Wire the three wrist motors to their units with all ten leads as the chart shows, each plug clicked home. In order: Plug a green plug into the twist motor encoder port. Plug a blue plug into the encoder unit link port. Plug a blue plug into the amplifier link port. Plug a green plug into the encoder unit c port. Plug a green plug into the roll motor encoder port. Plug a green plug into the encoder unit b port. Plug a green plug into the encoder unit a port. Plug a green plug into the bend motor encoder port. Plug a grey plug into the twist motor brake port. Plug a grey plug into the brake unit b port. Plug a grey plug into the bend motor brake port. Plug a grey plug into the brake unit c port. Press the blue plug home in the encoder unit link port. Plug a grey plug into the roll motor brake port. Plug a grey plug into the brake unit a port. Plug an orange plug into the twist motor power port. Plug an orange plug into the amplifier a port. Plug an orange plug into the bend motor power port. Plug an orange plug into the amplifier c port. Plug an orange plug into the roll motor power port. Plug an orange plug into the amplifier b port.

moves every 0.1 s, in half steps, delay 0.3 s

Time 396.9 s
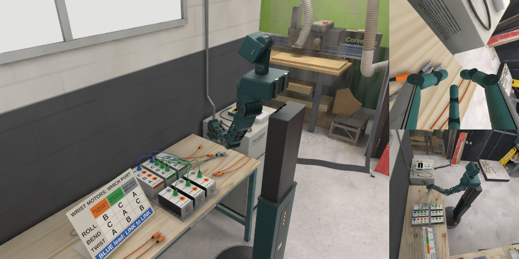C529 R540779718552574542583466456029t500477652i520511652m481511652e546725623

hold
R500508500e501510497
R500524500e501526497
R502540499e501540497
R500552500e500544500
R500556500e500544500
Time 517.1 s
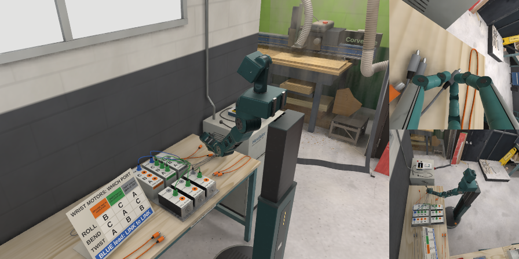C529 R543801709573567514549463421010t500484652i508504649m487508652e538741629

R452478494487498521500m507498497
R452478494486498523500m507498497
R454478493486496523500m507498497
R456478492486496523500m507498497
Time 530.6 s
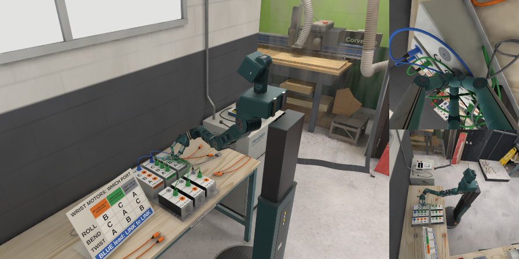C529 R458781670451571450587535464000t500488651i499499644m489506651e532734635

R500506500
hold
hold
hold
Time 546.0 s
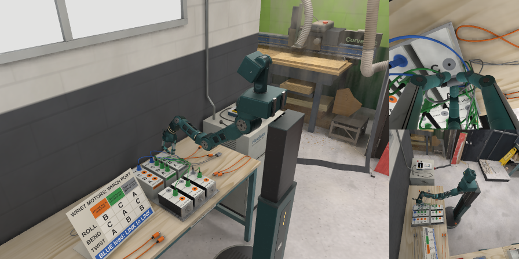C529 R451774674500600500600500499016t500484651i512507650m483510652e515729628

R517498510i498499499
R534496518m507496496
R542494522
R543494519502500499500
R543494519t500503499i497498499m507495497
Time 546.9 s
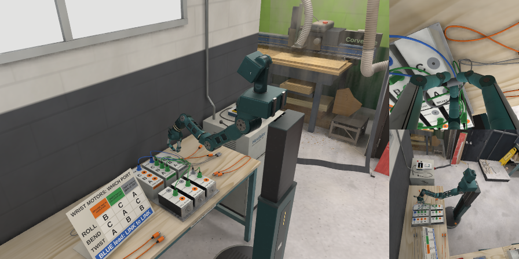C529 R461773679500600501600500499016t500484651i512507650m483510651e520732630

R554518521500502500500t500502499m506495497
R554516521500504500500m506495497
R552516520m506495497
R550516521i499499499m506495497
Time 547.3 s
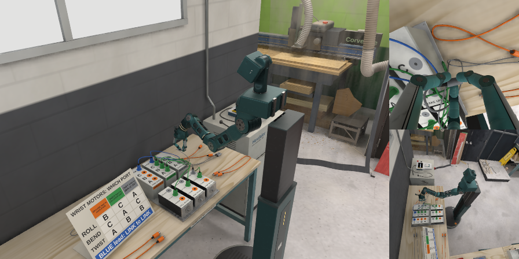C529 R471775684500600501600500498016t500484651i512507650m483510651e526734631

R550516521500502500500m506495497
R548520517m506495497
R547524513499502498500i498499499m506495497
R547526513m507495497
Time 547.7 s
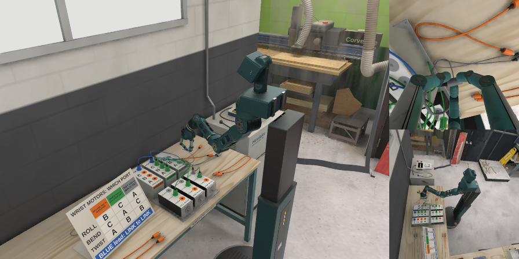C529 R482778689500600501600500496016t500484651i512507650m483510652e532737632

R548526512500502500500t500503499i497498499m507494497
R548524511m507494497
R546524511500502500500m507494497
R547524513t500502499i498499499m506495497
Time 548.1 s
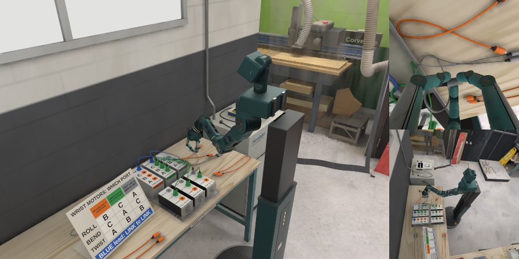C529 R492783692500600501600500494016t500484651i512507650m483510652e537739632

R547526513500502500500i499499499m505495497
R545526514t500501500i500500499m504496498
R544526512i501500500m504496498
R544524512502502499500m504496497
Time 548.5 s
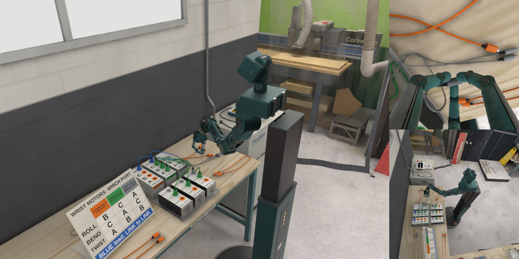C529 R502789695500600500600500493016t500484651i512507650m483510652e542740632

R544524512t500501499m504496497
R546522511500502500500m504496498
R545520509500502500500m503496498
R545518509t500503499i497498499m505495498
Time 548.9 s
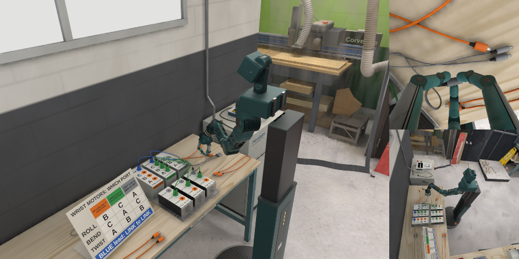C529 R512794697500600501600500492017t500483651i513507650m483510652e547741632

R546518511499502498500t500504498i496498498m507494496
R546518511m507494496
R543518510500502500500t500504498i496497498m507494496
R543516510t500504499m507494497
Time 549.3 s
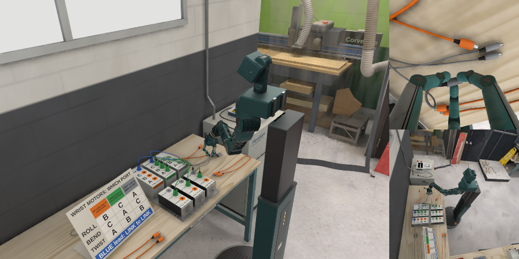C529 R521799700500600501600500491017t500483651i513507650m483510651e551742633

R543518510500502500500m508493497
R543518510m508493497
R541518511502502499500t500503499i498499499m507494497
R534514510502502499500t500501499i499500500m505495497
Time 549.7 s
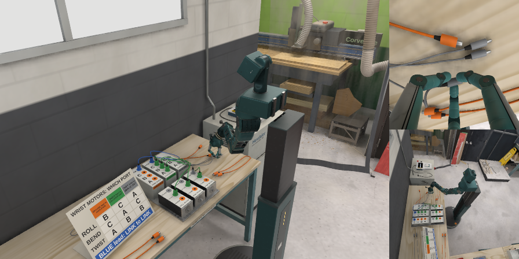C529 R531802702500600501599500490016t500484650i512507650m483510651e555741634

R527514508500504500500i501501501m504496498
R523512508t500499500i503502501m503497498
R523512508i503502501m502497498
Rm502497498
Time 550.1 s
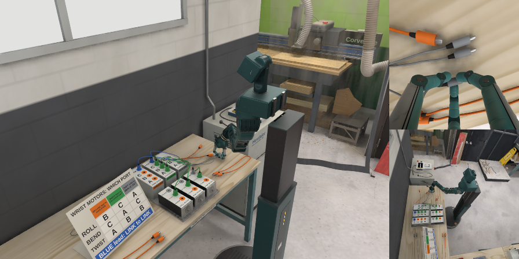C529 R539806704500600501599500488016t500484651i512507650m483510652e559740636

R504502500t500502499i497498499m504496498
Rt500504499i495497498m505495498
Rt500505498m506494497
Rm505494497
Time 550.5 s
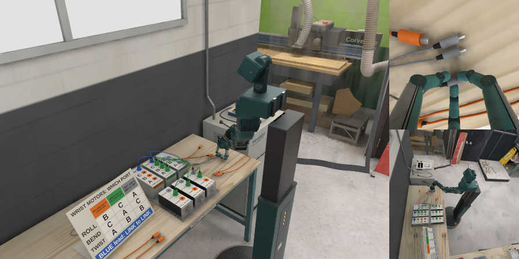C529 R543809706500600501599500487019t500483651i515508651m484509652e561738638

Rt500502499i497498498m504495497
Rt499500500i498499499m503496498
Ri499499499m502497499
Rm502497499
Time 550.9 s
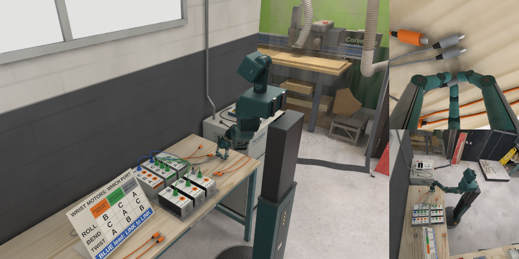C529 R543808706500600501599500487016t500485650i513508651m484509651e561738638

R503500497m501497499
R510500492i499499500m501497499
R515500489m501497499
R515500489m502497499
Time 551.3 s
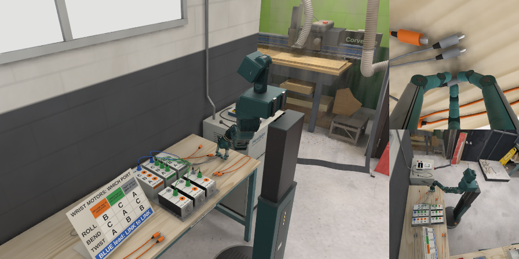C529 R543809706500600501599500487016t500485651i514508651m485509651e561738638

R511498491m502497499
Rm502497499
Rm502497499
Rt500499501m501497500
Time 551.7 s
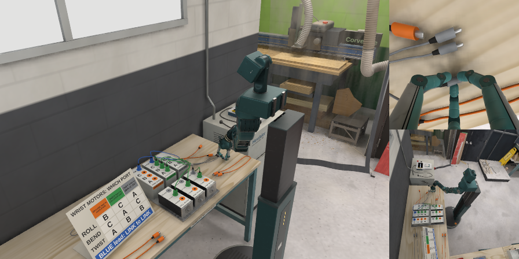C529 R546809704500600501599500487016t500485651i514508651m484509651e562740636

Ri500499500m501498500
R500500500i501500500m501498499
R500502500t500499500m500499499
R500504500i502501501m500499500
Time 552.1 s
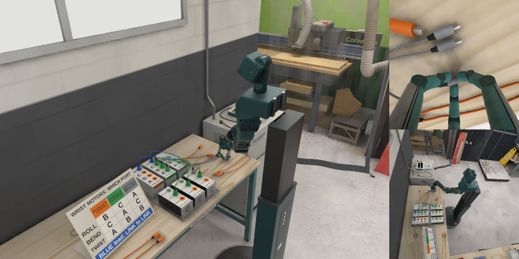C529 R547808703500600501599500487016t500485651i514508651m484509652e562740635

R500504500t500499500i501501500m499500500
R500504500m500499500
R500504500i499499499m502499499
R499506498t500501500i498499500m503498499
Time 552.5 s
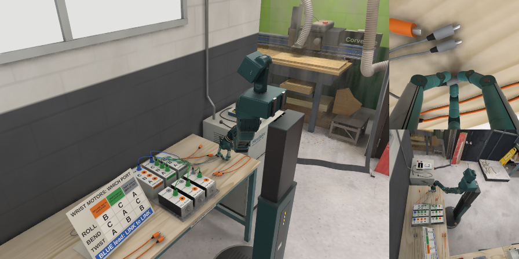C529 R547809703500600501599500487018t500483651i514508651m484509652e562740635

R499506498i497499500
R500500500
Ri498499499
hold
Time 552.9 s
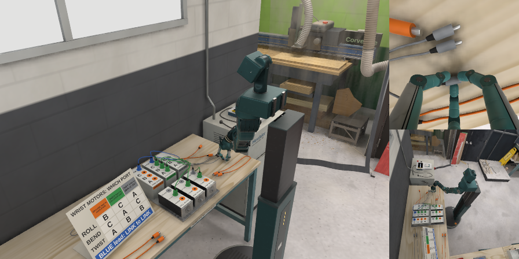C529 R547810703500600501599500487018t500483652i514508651m484509652e562740636

hold
R499500498
hold
hold
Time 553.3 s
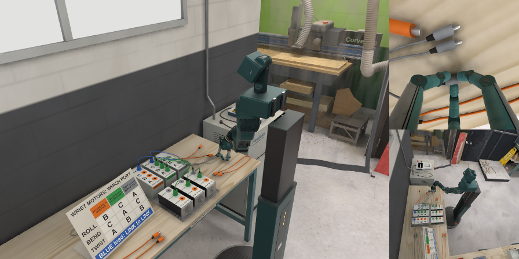C529 R547810704500600501599500487017t500483652i514508651m484509652e562740636

Ri499500500m502499499
R502500499t500498500i502501501m499500500
Rt500496500i505503501m497502500
Rt500495500i505503501
R500500500t500497501
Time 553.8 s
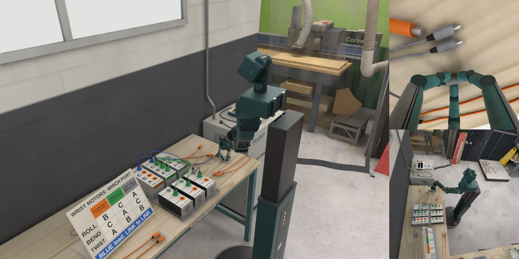C529 R547810703500600501599500487018t500483652i514508651m484509652e562740635

Rt500497501i503502501m498501501
R500498500i502501500m498501500
hold
R499496498t500497500i503502500m497502500
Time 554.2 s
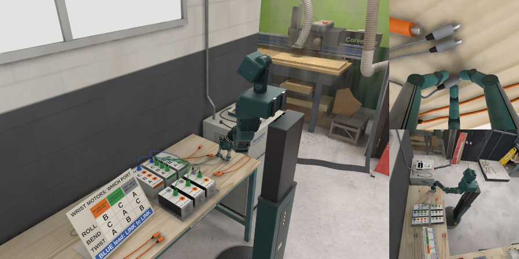C529 R547810703500600501599500487026t500478652i519511652m481511652e562740635

R499494498
R500486500
R500476500
R500470500
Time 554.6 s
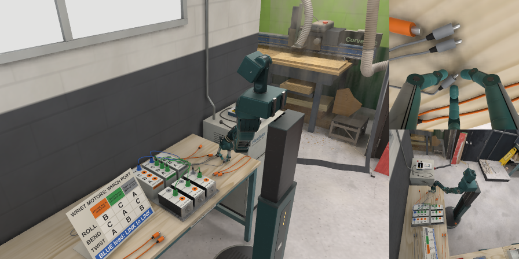C529 R547809703500600501599500487031t500476653i521512652m479512652e562740635

R500470500
R500480500
R500492500
hold
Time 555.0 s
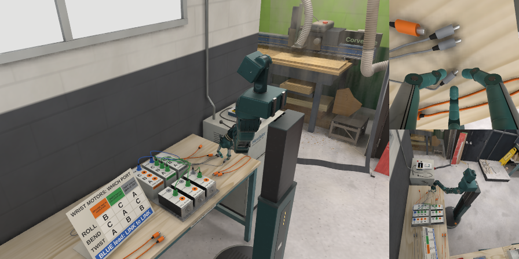C529 R547805703500600501599500487035t500474653i523513653m478513652e562741634

hold
R497500499506500498500t500505500i496498500m504498500
R497502499510498494500t500504499i496498499m504498499
R496504495518494490500t500502500i498499500m502499500
